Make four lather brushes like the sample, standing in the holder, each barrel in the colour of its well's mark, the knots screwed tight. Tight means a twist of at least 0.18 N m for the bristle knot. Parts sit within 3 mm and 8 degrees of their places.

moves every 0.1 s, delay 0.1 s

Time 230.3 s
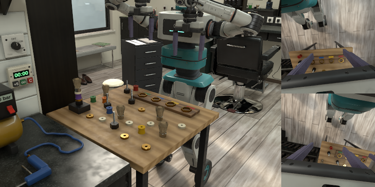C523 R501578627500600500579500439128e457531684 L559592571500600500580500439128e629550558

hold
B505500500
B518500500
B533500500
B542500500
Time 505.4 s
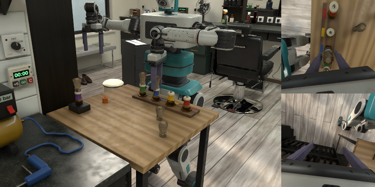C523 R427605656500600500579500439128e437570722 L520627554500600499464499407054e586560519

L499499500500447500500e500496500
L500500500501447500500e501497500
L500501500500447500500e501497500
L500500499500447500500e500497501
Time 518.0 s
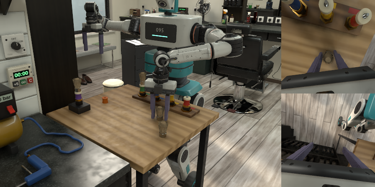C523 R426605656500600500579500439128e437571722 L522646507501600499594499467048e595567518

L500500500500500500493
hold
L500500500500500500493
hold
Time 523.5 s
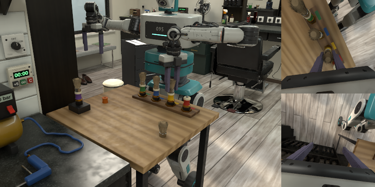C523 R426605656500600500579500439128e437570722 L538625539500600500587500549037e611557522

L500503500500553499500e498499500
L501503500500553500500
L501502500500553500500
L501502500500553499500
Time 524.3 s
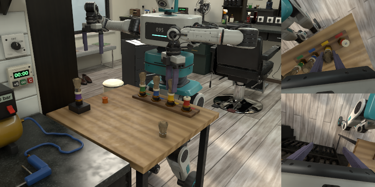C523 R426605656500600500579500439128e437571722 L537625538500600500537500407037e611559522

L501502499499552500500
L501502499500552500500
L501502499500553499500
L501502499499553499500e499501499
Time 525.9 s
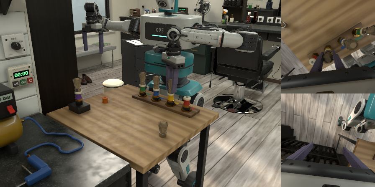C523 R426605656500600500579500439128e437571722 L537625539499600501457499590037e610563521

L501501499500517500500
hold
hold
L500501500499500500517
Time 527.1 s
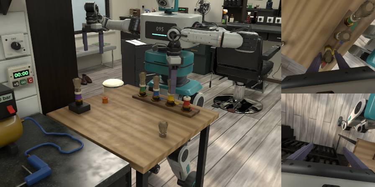C523 R426605656500600500579500439128e437570722 L537626539500600500495500600054e610563521

L499501500500468500500
L499500500500454500500e499497500
L500499500500448500500e500494501
L500500501500447500500
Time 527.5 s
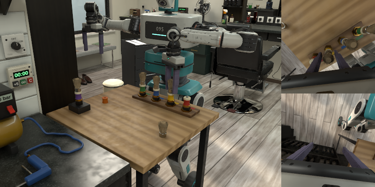C523 R427605656500600500579500439128e437570722 L537626539500600500459500591054e610563521

L500500500500447500500
L500500500500447500500
L500500500500446500500
L500500500500447500500e500496500
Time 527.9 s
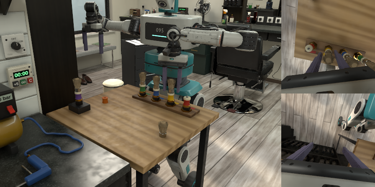C523 R426605656500600500579500439128e437572722 L537626539500600500403500524054e610562521

L500500500500447500500e501495500
L500500500500447500500e501497500
L500500500500447500500e500498500
L500499500500447500500e500499500
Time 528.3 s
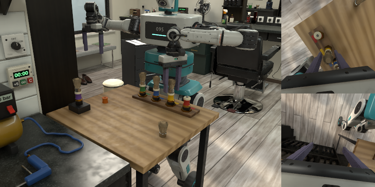C523 R427605656500600500579500439128e437571722 L537626539500600500416500446054e610561521

L500499500500447500500e500499500
L501500500500447500500e500497501
L500500500500447500500e500496501
L500500500500447500500e500498500
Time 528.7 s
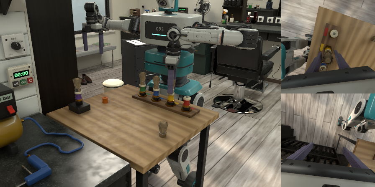C523 R427605656500600500579500439128e437571722 L537625538500600500472499404054e610560521

L500500500500447500500e499498500
L500501501500447500500e500498500
L500501501501447500500e500500500
L500500500501447500500e501498500
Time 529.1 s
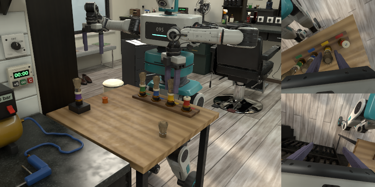C523 R427605656500600500579500439128e437571722 L538626538500600499559499419054e610559521

L500501500500446500500e501497500
L500500500500447500500e500498501
L500500500500447500500e500498501
L500499499500447500500e500499500
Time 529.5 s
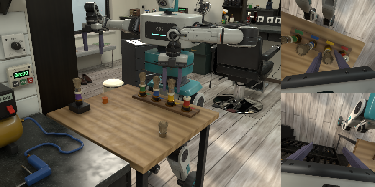C523 R427605656500600500579500439128e437571722 L538626539501600500599499487054e610558522

L500499500500447500500e500497500
L500500500500449500500e500497501
L500500500500458500500e501498501
L500500500500470500500
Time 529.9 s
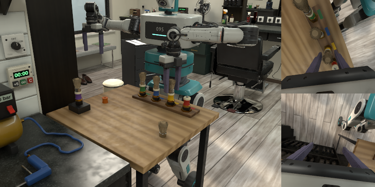C523 R427605656500600500579500439128e437571722 L538626539501600500578499562054e610557522

L500500500500484500500
hold
hold
L500500500500501500496
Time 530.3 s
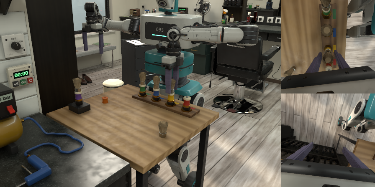C523 R426605656500600500579500439128e437571722 L538626539501600500558499582054e610556522

hold
hold
hold
L500500500500500500496
hold
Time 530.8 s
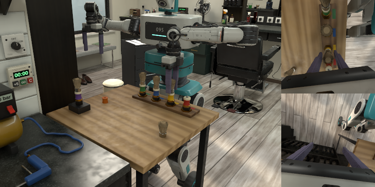C523 R426605656500600500579500439128e437571722 L538626539501600500558499581050e610556522

L500500500500500500496
hold
L500500500500500500496
hold
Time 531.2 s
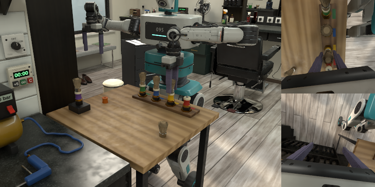C523 R426605656500600500579500439128e437571722 L538626539501600500558499581039e610556522

L500500500500500500496
hold
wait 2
L500501500500512500496
L500501500500526500500
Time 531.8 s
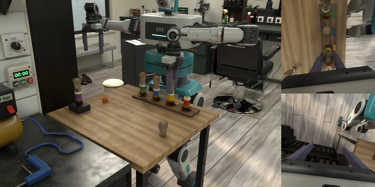C523 R426605656500600500579500439128e437571722 L538626539501600500558499581038e610556522

L500501500500538500500
L500501500500547500500
L501501500500551500500e501500500
L501501500500552500500e501499500
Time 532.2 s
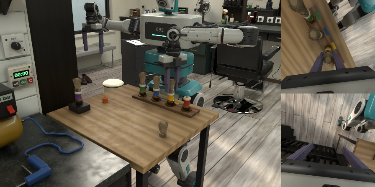C523 R426605656500600500579500439128e437571722 L538626539501600500592499539038e610558522

L501501500500553500500e501501500
L501501500500553499500
L501501500500552499500
L501501500500552499500
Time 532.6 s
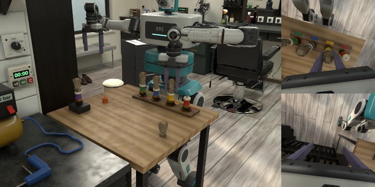C523 R427605656500600500579500439128e437570722 L538626538500600500592500461038e611558522

L500501500500552500500
L500501499500552500500e499500500
L500501500500552500500e499499500
L500501500500552500500e499501500
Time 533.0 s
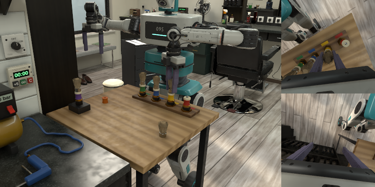C523 R427605656500600500579500439128e437570722 L537626538500600500537500407038e611559521

L500501500500552500500e499502500
L500501500500552500500e500502500
L501501500500553500500e500502500
L501501500500553500500e500503500
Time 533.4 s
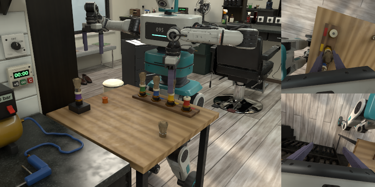C523 R426605656500600500579500439128e437571722 L537626538500600500460500408038e610560521

L501501500500552500500e500503500
L501501500500552500500e500502500
L501501500500552499500e499502499
L501501500500552499500e498503499
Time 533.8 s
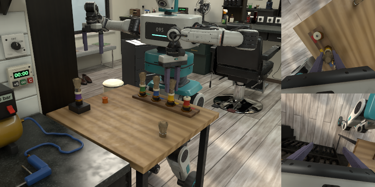C523 R426605656500600500579500439128e437571722 L537626539499600500406499465038e611561521

L500501500500552499500e499502499
L500501500500552500500e500501500
L500501500500552500500e500502500
L500500500500552500500e499502500
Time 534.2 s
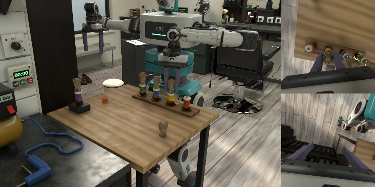C523 R427605656500600500579500439128e437570722 L537626539500600500406500533038e610562521

L500500500500553500500e499502500
L499500500500551500500e499501500
L500500500500542500500
L500501500500531500500
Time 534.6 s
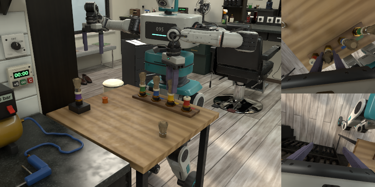C523 R426605656500600500579500439128e437571722 L537626539500600500458500591038e610562521

L500501500500517500500
L500501500500506500500
hold
hold
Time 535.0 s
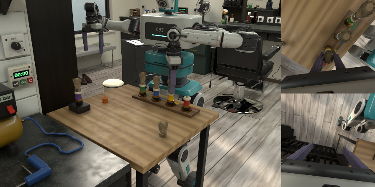C523 R426605656500600500579500439128e437571722 L537626539500600500495500600038e610563521

L500501500501500500516
hold
hold
hold
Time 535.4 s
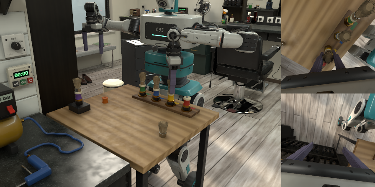C523 R427605656500600500579500439128e437571722 L537626539500600500496500600038e610563521

hold
hold
L500499500500498500500
L500499500500492500500
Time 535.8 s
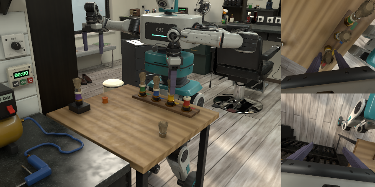C523 R427605656500600500579500439128e437571722 L537626539500600501496499600054e610563521

L500500500500483500500
L500500500500467500500
L500500500500454500500e499497500
Re500498500 L500500501500448500500e499495500
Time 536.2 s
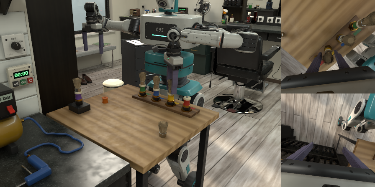C523 R426605656500600500579500439128e437571722 L537626539500600501468499595054e610563521

L500500501500447500500e500496500
L500500500500447500500e499498501
Re499501499 L500500500500447500500
L500499500500447500500
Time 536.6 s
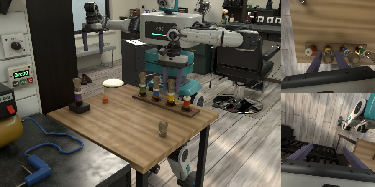C523 R427605656500600500579500439128e437571722 L537626539499600500410499543054e610562521

L500499500500447500500
L500501500500447500500
L500500500500447500500
L500500500500447499500
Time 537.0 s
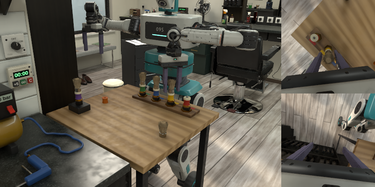C523 R427605656500600500579500439128e437571722 L537626539499600500407499464054e610561521

L500501500500447500500e499497500
L500501500500447500500e500497500
L500500500500447500500e500497500
L500500500500447500500e500496501
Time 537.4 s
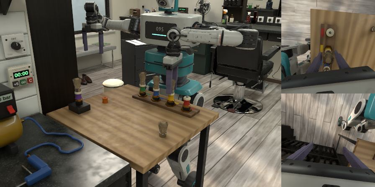C523 R426605656500600500579500439128e437570722 L537626539500600499462499408054e610560521

L500500500500447500500
L500499500500447500500
L500499500500447500500
L500500500501447500500
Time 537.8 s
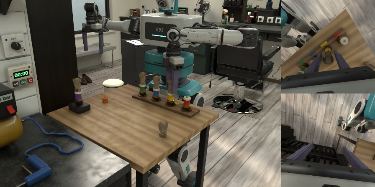C523 R426605656500600500579500439128e437571722 L537626538500600499531499405054e610559521

L500501500501447500500e501497500
L500501499500447500500e501494501
L500500499499447500500
L500500500500447500500
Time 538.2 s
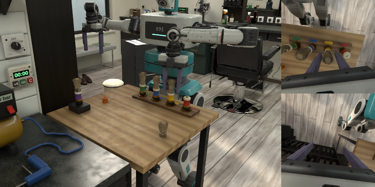C523 R426605655500600500579500439128e437571722 L538626538501600500590499457054e610558522

L500500500500447500500
L500500500500446500500
L500500500500448500500
L500500500500458500500e501496500
